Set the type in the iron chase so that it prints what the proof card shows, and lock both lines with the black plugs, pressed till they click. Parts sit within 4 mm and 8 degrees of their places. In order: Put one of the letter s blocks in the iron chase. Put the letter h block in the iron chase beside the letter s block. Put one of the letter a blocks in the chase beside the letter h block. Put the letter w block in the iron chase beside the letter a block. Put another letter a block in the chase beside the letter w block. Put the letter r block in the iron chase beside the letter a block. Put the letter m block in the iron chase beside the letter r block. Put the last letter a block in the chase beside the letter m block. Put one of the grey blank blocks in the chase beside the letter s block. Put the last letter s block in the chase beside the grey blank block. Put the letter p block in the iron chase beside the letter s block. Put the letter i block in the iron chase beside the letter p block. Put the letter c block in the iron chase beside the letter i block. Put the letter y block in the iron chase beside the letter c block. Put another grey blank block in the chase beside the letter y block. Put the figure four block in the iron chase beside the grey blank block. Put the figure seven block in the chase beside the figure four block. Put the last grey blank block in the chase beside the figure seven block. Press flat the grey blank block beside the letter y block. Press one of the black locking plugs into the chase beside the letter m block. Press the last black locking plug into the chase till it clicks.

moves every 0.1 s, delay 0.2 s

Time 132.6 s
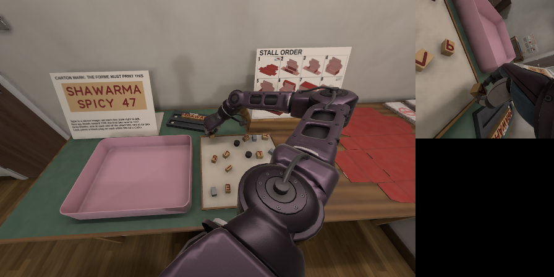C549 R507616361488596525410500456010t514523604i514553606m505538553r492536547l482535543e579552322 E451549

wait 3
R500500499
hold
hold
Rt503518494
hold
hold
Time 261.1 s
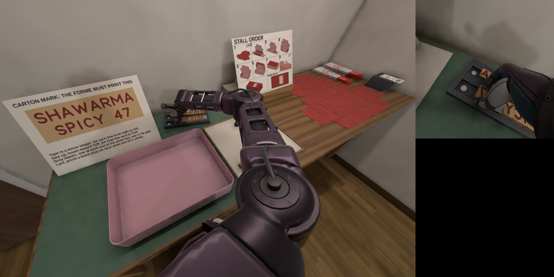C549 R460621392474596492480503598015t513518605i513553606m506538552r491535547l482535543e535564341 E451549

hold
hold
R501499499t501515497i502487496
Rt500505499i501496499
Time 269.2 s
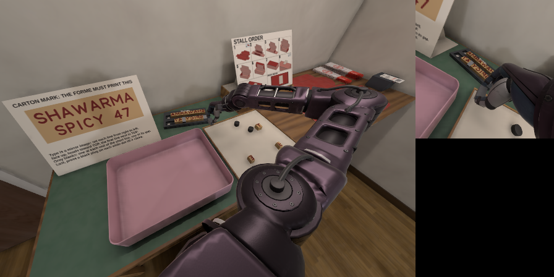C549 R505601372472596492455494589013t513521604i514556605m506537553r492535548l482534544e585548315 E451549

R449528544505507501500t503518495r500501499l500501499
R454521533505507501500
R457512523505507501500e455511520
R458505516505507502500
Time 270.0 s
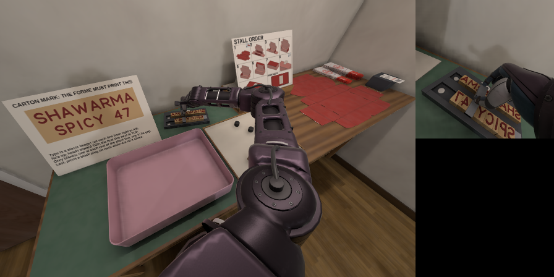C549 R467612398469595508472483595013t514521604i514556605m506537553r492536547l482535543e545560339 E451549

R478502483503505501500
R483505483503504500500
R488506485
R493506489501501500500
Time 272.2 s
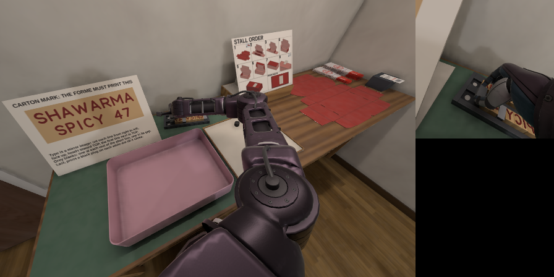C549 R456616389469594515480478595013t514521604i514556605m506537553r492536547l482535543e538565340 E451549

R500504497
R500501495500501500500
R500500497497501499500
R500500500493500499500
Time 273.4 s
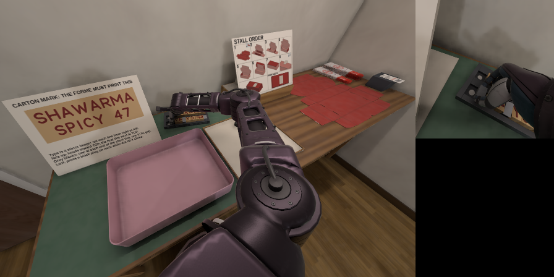C549 R455621390473596495480499598013t514521604i514556605m506537553r492536547l482535543e533563341 E451549

hold
hold
R500502499
R500503499
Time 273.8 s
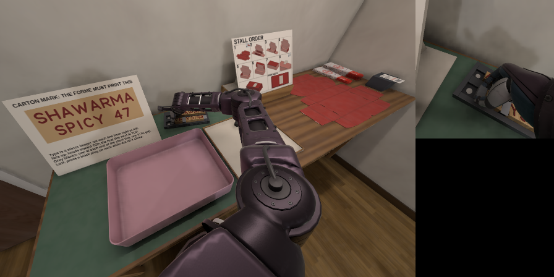C549 R457621390473596494480500598013t514520604i514555605m506537553r492536547l482535543e533563341 E451549

R500503499
hold
hold
Rt500514496i501487496
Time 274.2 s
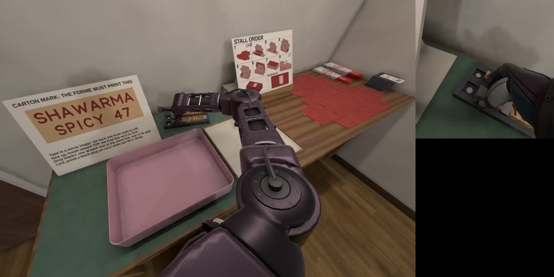C549 R457622390473596494480500598013t514521604i514555605m506537553r492536547l482535543e533564341 E451549

R500499499t500505499i500495499
Rt500499500i500501500
Rt500497500i501503500
R500498499t500495500i501505500
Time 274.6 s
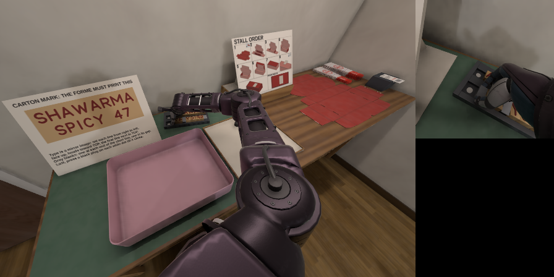C549 R457622390473596494480500598014t514520604i513556605m506537553r492536547l482535543e533564341 E451549

R500496499t499490500i500512500m500499504r500500503l500500502
R500485499t499492500i499509500m500500505r500499503l500499502
R501474499t499496500m500500506r500498506l500498505
R503474499500500499500m499500505r500499503l500499503
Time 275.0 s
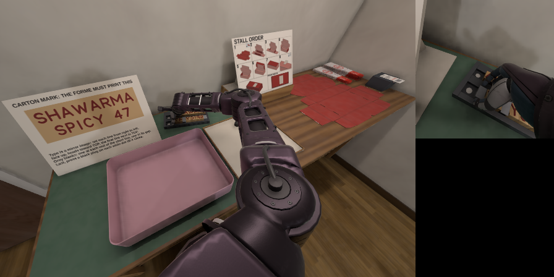C549 R457621390473596494480500598025t514513605i514565606m506537555r492536548l482535544e534563341 E451549

R506481500501500497500m499500504r500500503
R514490502502500492500r500500502l501500501
R522495504502500487500m500500502l501500501
R526499504502500484500r500500502l500500501
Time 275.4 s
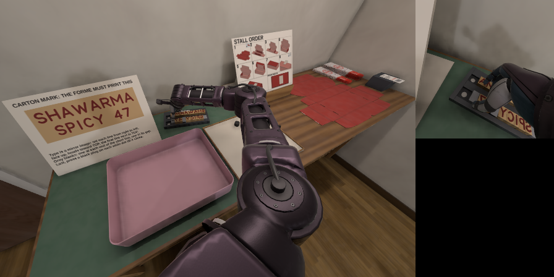C549 R459612391476597495480500598029t513510605i513568605m505537561r492534553l482533547e535560341 E451549

R526500504503500484500l500500501
R520500502503499488500r500500501l500500501
R513500501502499493500l500500501
R505499500500500497500l500500501
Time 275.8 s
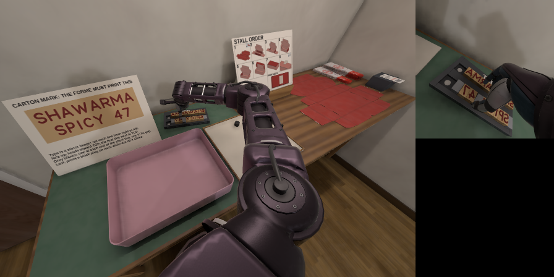C549 R470612393496600499480500598029t513510605i513568605m505537562r492534555l482533548e537558341 E451549

hold
hold
hold
hold
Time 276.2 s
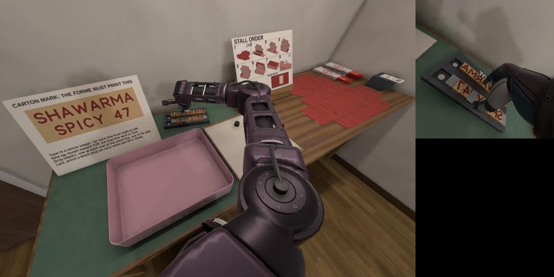C549 R472612393500600499480501598029t513510605i513568605m505537562r492534555l482533549e538558341 E451549

R500511498501500500500
R500522497
R500525497
R500517498
R500510499e498501500
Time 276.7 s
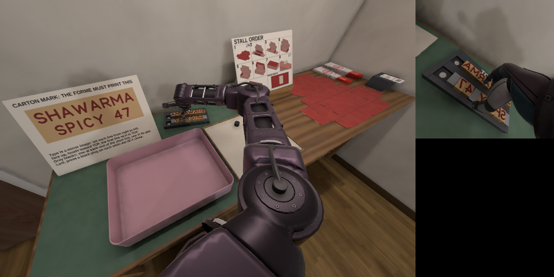C549 R472616393500600500480500598029t513510605i513568605m505537562r492534555l482533549e537559341 E451549

R500504499
hold
R500500498
hold
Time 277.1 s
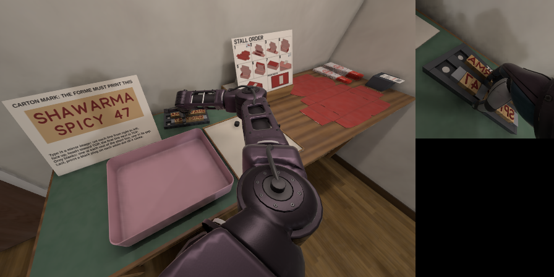C549 R472622393500600500480500598029t513510605i513568605m505537562r492534555l482533549e536561341 E451549

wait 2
Rt500505500i500495500
R500499498
R500499497t500505500i500495500
R500499496t499500500i500499500
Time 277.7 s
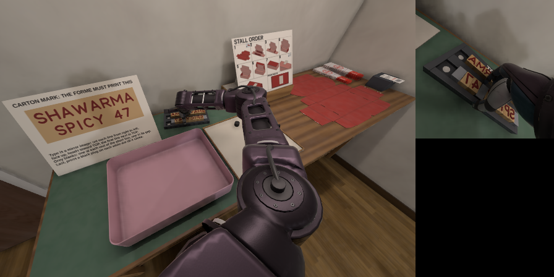C549 R472622393500600500480500598026t513512605i513566605m505537562r492534555l482533549e536561341 E451549

Rt500505499i501494499m500500499
Rt500502500i500498500m501500500
Rt500506499i500494499m500500499
Rt501511498i501488498m500500497r500500498l501500498
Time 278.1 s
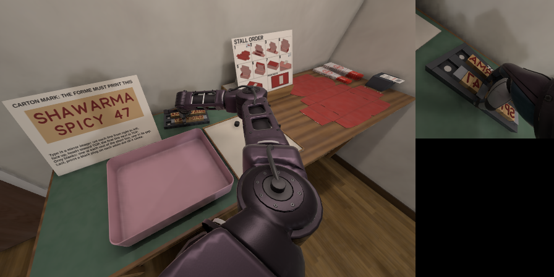C549 R472622392500600500480500598020t513517604i513561605m505537562r492534555l482533549e537561341 E451549

Rt500499500i499500500m500500501r500500501l500500501
Rm500500501r500500501
Rt499497501i499502500l500500501
R500499500t499492500i500508500
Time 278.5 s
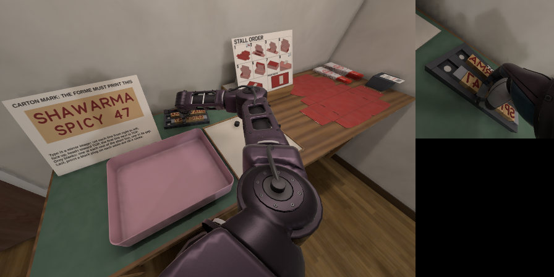C549 R472622392500600500480500598018t513518604i512561605m505536562r492534555l482533550e537561341 E451549

R500499501t500493500i501509500
R500499502t500495500i500505500
Ri500501500
Ri500499500
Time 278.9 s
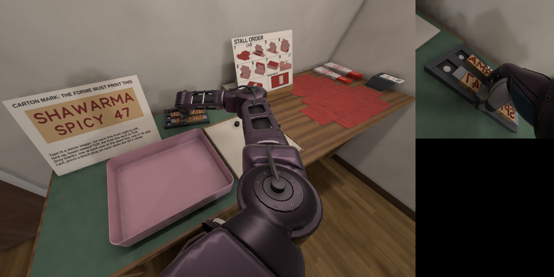C549 R472622392500600500480500598028t512512604i513568605m505537562r492534556l482533550e537561341 E451549

R499499499
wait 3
R500492498
R500486497
R501484492
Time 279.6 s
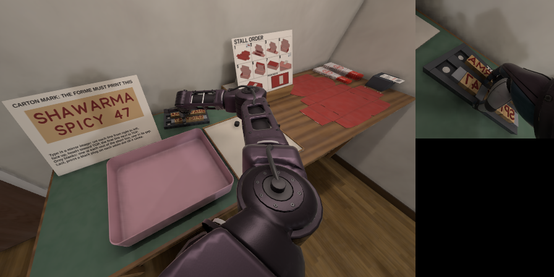C549 R472622393500600500480500598029t512511605i513568605m505537562r492534556l482533550e536561341 E451549

R502488486
R502494484
R502499486
R502503491
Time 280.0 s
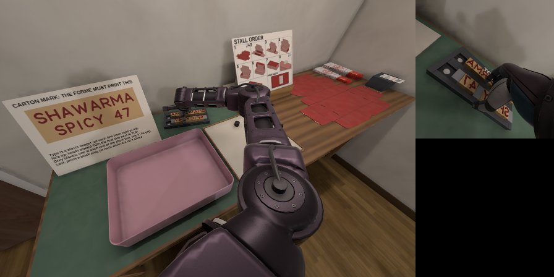C549 R472616389500600500480500598029t512511605i513568605m505537562r492534556l482533550e539559341 E451549

R501504495
R500504498
R500504498
hold
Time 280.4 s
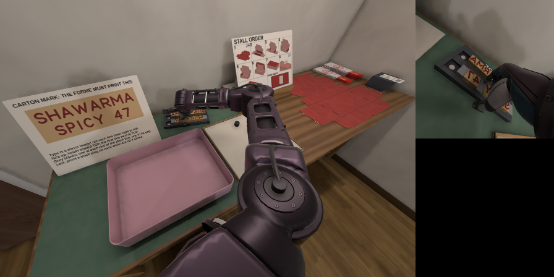C549 R473617387500600500480500598029t512511605i513568605m505537562r492534556l482533550e541559340 E451549

R500504498
Ri500499500
hold
hold
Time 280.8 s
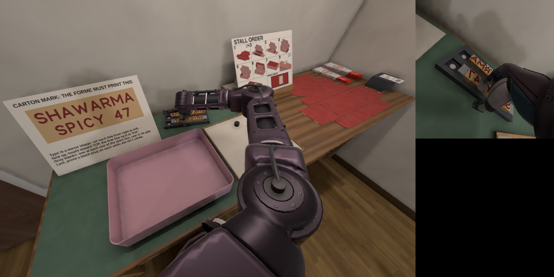C549 R473618387500600501480499598029t512511605i513568605m505537562r492534556l482533550e541559341 E451549

hold
hold
hold
Ri500501501
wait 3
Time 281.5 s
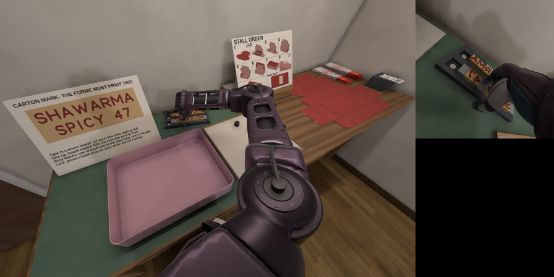C549 R473618387500600501480499598028t512511605i512567605m505537562r492534556l482533550e541560341 E451549

R500499500i500500499
R499500501
R499500502
R499500502
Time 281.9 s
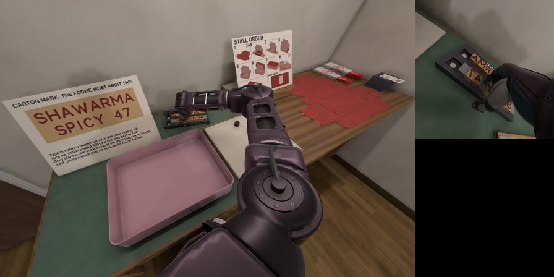C549 R473619387500600500480500598028t512511605i512568605m505537562r492534556l482533550e540560340 E451549

R500500502
R500501502
R500501501
hold
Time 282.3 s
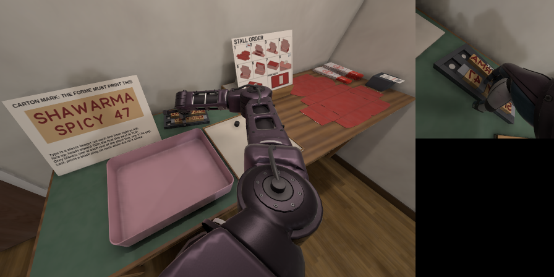C549 R473619388500600500480500598028t512511605i513567605m505537562r492534556l482533550e540560341 E451549

Ri500501501
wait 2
R500487500t500504500i500497500
R500475500t501509499i501491499m500500499r500500498l500500499
R502476499t501515498i502485498m500500497l500500498
R507488498500499500500t500499500i500502500m500500501r500499500l500500501
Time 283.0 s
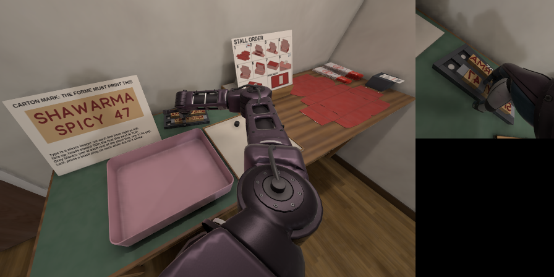C549 R473618388500600500480500598028t512511605i512567606m505537562r492534556l482533550e540560341 E451549

R517496498500497500500r500500501l500500501
R529499498500495500500m500500502
R545499498500494500500
R558499498500492500500
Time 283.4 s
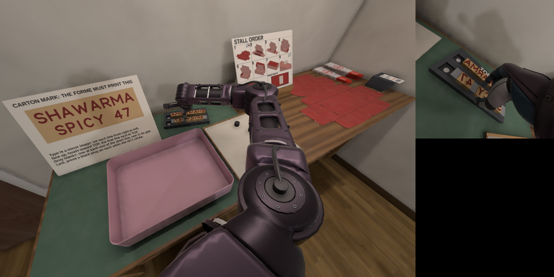C549 R476612388500600500478500598020t513517604i513562605m505536562r492534555l482533550e544557340 E451549

R567498498500490500500
R571498498499489500500
R573499498499489500500
R571500498500490500500
